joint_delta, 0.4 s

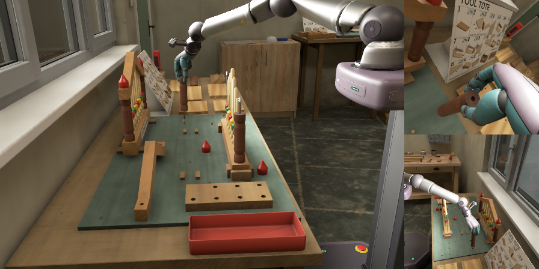R joints 54 78 41 37 109 -41 -133, 627 -547 196, 3 -4 -100, 49 -87 5, 23, tips 15 27 125, 24 63 126, 6 66 125, -10 42 56, -22 42 51. Torso joints 731. Base. Camera 583 987 510, -2 -94 -35, -100 3 -3

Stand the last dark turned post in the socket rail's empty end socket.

R490455474538489454600485t502518495i498490497m500491497r500501500l500500500
